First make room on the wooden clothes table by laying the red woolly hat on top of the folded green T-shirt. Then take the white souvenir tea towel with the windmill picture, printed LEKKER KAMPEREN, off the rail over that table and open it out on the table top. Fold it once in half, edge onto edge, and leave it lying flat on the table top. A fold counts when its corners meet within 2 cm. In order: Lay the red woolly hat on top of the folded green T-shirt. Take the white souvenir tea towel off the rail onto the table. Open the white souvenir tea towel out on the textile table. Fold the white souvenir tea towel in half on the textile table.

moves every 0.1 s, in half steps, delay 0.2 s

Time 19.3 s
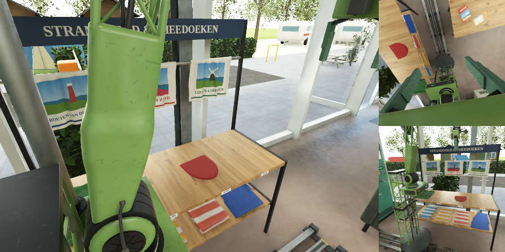C528 R597523371500600500550500414104e494426331

hold
R500502500
R500508500e500508500
R500516500e500516500
R500522500e500524500
R500528500e500532500
R500536500e500538500
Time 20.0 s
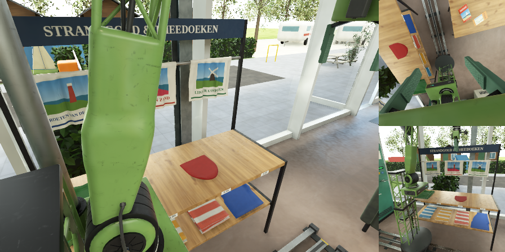C528 R597525371500600500550500414104e494428331

R500544500e500540500
R500550500e503540500
R500546500e501540501
R500542500e501540501
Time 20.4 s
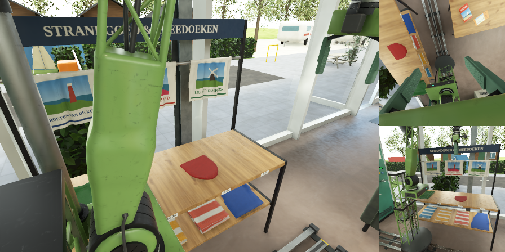C528 R597533371500600500550500414104e494436331

R499540501e500540500
R500540500e500540500
R500540500e500540500
R500538500e500540500
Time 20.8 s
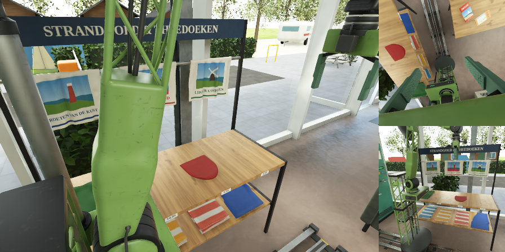C528 R597543371500600500550500414104e495444331

R500540500e500540500
R500540500e500540500
R500538500e500540500
R500540500e500540500
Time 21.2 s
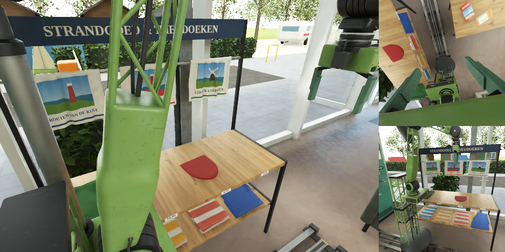C528 R597552371500600500550500414104e495453331

R500540500e500540500
R500540500e500540500
R500538500e500540500
R500540500e500540500
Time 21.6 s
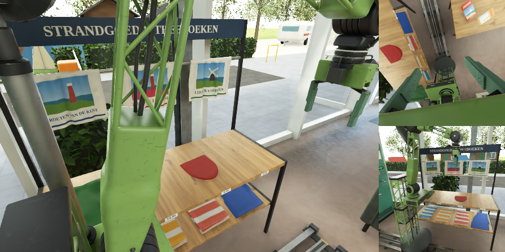C528 R597561371500600500550500414104e495462331

R500540500e500540500
R500540500e500540500
R500538500e499540499
R500540500e500540500
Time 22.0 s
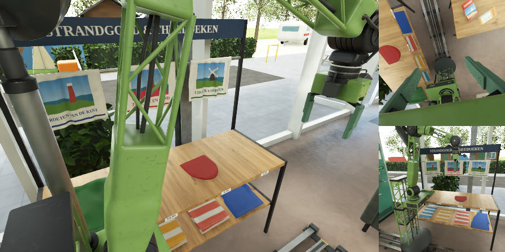C528 R597570371500600500550500414104e495471331

R500538500e500540500
R500540500e500540500
R500540500e500540500
R500540500e500540500
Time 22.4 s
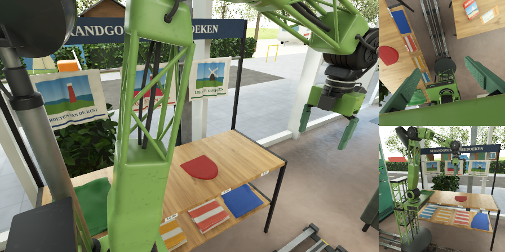C528 R597578371500600500550500414104e495480331

R500540500e500540500
R500540500e500540500
R500540500e500540500
R500538500e500540500
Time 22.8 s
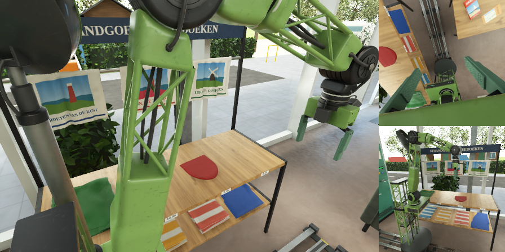C528 R597587371500600500550500414104e495489331

R500540500e500540500
R500540500e500540500
R500538500e500540500
R500532500e497540500
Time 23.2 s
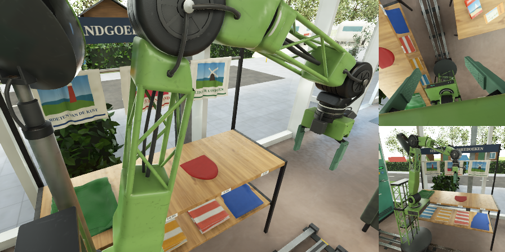C528 R597596371500600500550500414104e495498331

R500526500e496538498
R500518500e497526500
R500510500e500512500
hold
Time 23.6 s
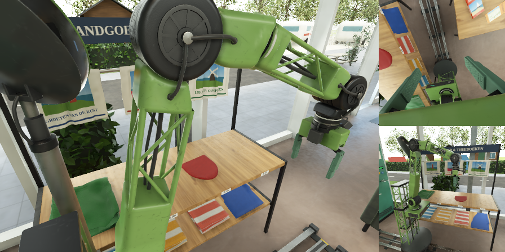C528 R597603371500600500550500414104e494506331

hold
hold
hold
B500500505
B500500516
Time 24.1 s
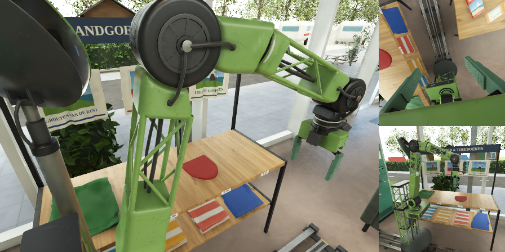C528 R597604371500600500550500414104e494508331

B500500529
B500500542
B499500552
B499500561
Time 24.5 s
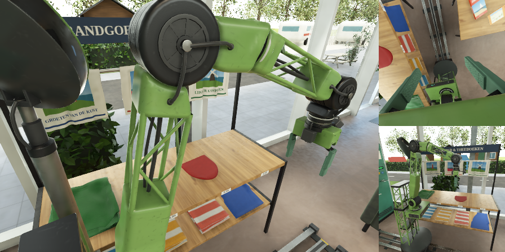C528 R594604378500600500554500416104e493508333

B499500568
B500500573
B500500574
B499500574
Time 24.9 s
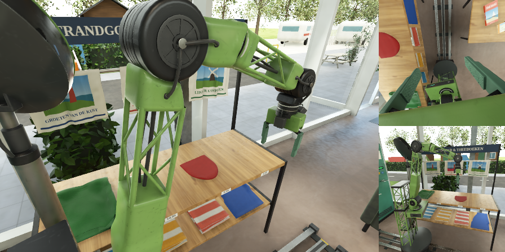C528 R580604402500600500569500427104e488508340

B499501571
B500501566
B500500558
B499500548
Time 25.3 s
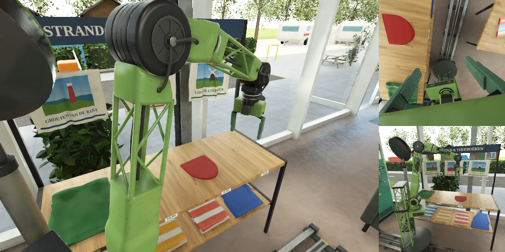C528 R556604429500600500583500444104e481508348

B499500537
B500500525
B501500512
hold
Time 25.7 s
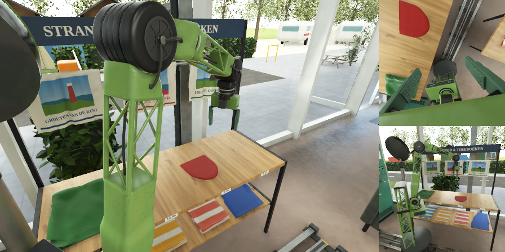C528 R537604444500600500591500458104e475508352

hold
hold
hold
R497522508500504500460
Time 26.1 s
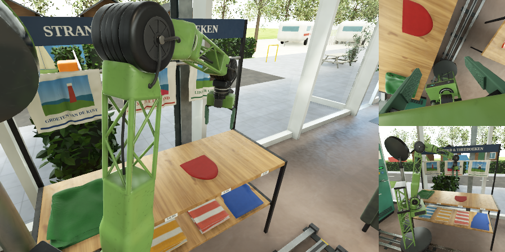C528 R534604446500600500592500460104e474508353

R494546520500510500460
R492568532500514500460
R490580534500516500467
R490588539500516500500
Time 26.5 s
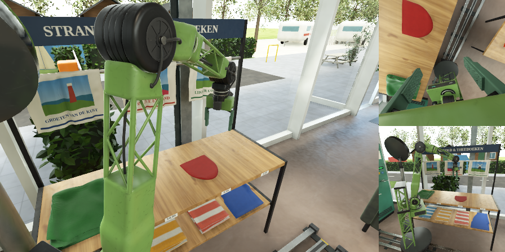C528 R533609448500600500590500456093e475508355

R489592541500516500500
R489592541500518500500
R487592539500518500500
R487590539501518499500
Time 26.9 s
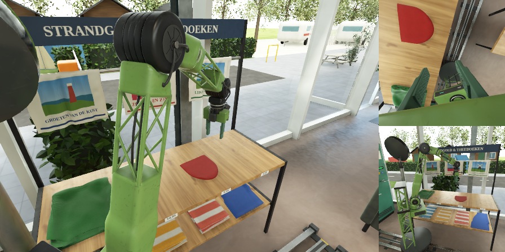C528 R531628456500600500584500446060e480511367

R487590539503518500500
R489590538501518501500
R489592541500518500500
R489592541500518500500
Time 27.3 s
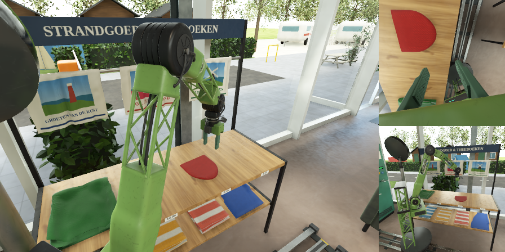C528 R528648465500600500576500434060e485517382

R489590538500518500500
R490584536500516500500
R489576535501514499500
R492560527503512500500
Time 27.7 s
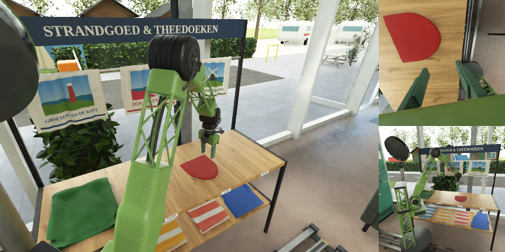C528 R526669473500600499566500425060e491525399

R494544517501510501500
R497522508
R498506504
hold
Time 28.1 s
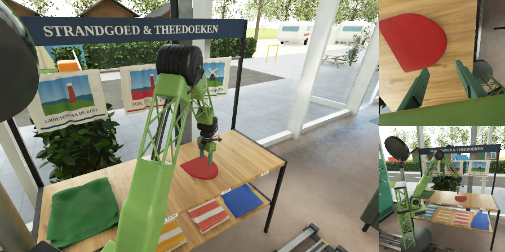C528 R524682479500600500558500419060e494532410

hold
R511522503501500501500
R522548506504500502500
R529568511506500503500
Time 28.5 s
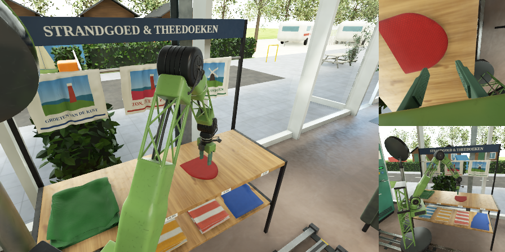C528 R524683480500600500558500418060e494532411

R532572511507500504500
R536574510508500506500
R534570510507500504500
R524556508506500503500
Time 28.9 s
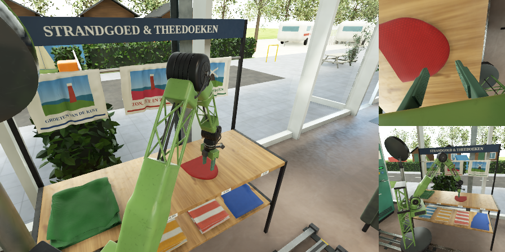C528 R530696482497600504558505418060e502539418

R514544506504500502500
R507534502
R504530502
R501528499
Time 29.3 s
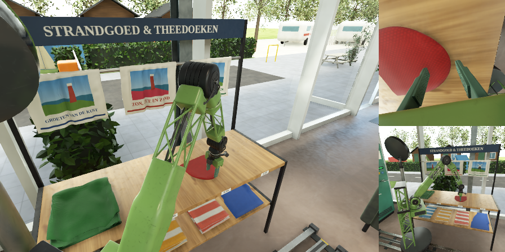C528 R535709483494600508557510419060e510547425

R501526499
R500516500
hold
hold
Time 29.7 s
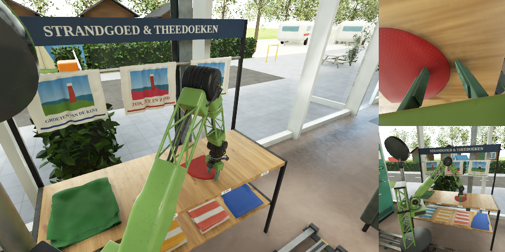C528 R536715483494600508557510419060e513551429

R490508515501500501460
R481510526501500501460
R478514529501498501460
R482516525
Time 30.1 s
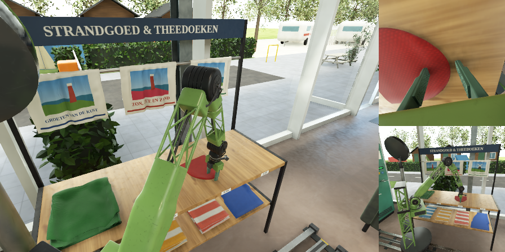C528 R535715484494600508557510419060e512551429

R487516521
R488516517
R496512507501500501460
R499508501500500500490
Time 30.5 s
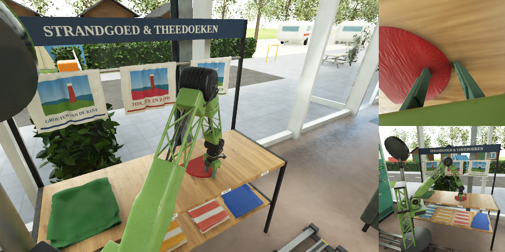C528 R532716488495600508558509419049e510553432

R501506499500500500490
R500504500500500500490
R499506501500500500490
R500504500500500500491
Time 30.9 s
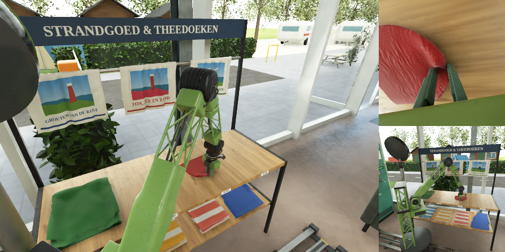C528 R532716489494599509558511419026e510553433

R501504499500500500494
R500504500499500499492
R499504499497500500495
hold
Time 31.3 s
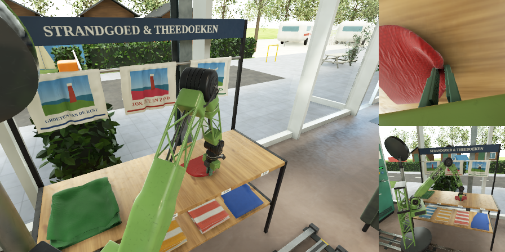C528 R532717489494599509558511419011e510553433

R500504500500500500500
hold
hold
hold
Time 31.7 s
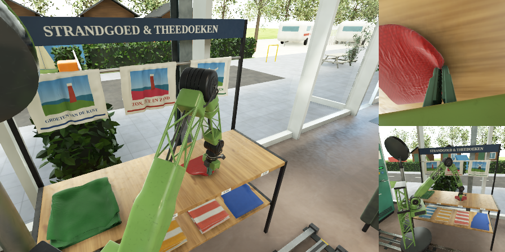C528 R532717489494599509558510419005e510553433

R494480505500500500490
R490454512
R485428519
R484418524
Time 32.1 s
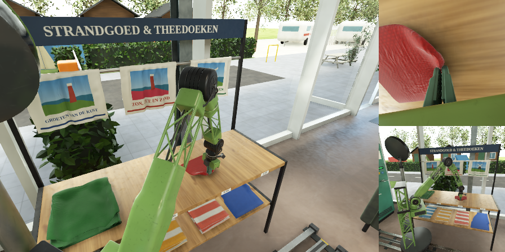C528 R531714490494599509558511419004e509552432

R481412526
R476412528
R469416532
R462422536
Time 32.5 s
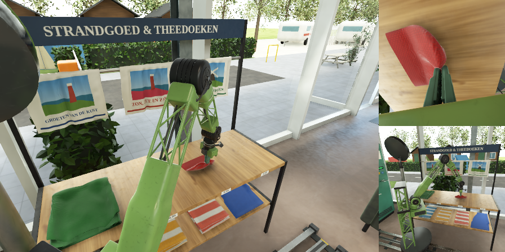C528 R527696496494599509558511419004e502544425

R452426542496498498500
R443432545494496497500
R436438549497494497500
R433442549497494497500
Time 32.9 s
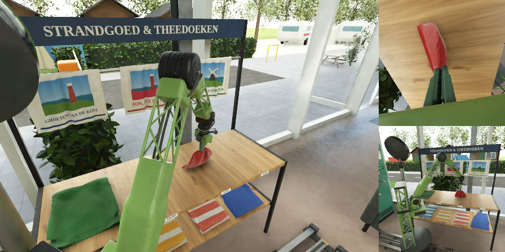C528 R518679504495600507559508420004e493538420

R430446551496494498500
R430448551496494498500
R430448551497496497500
R430448551496496496500
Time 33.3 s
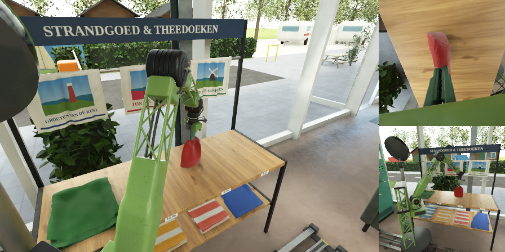C528 R503666515497600504562505422004e482536421

R435450547497496497500
R441454542496496498500
R454464532496496498500
R467476526499496499500
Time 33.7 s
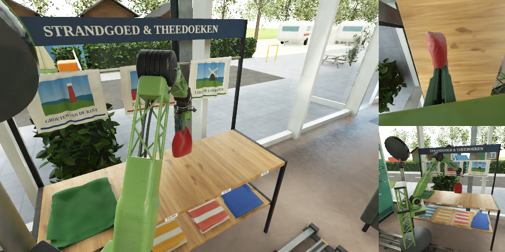C528 R488655525499600501565502424004e473536424

R484486512
hold
R500502500
hold
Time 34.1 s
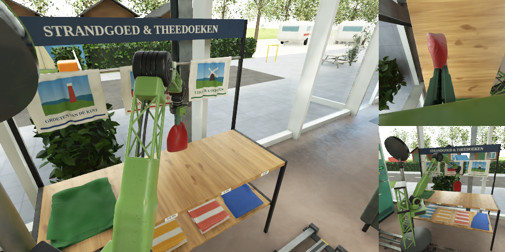C528 R482650530500600500566500425004e469538426

hold
hold
hold
hold
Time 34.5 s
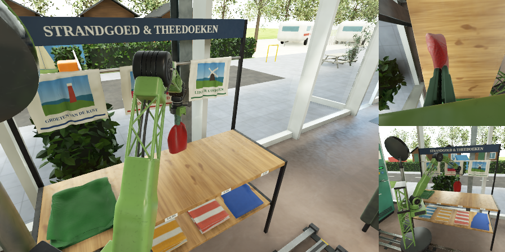C528 R482650530500600500566500425004e469538426

B497502500
B493505499
B487509499
B482513499
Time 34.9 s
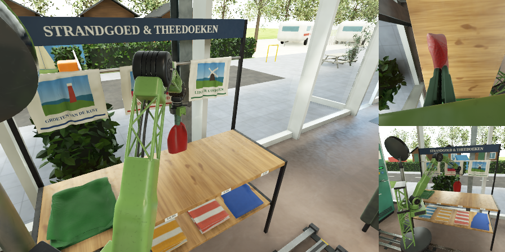C528 R481650529500600500566500425004e469538426

B478517498
B474519498
B469522497
B465526497
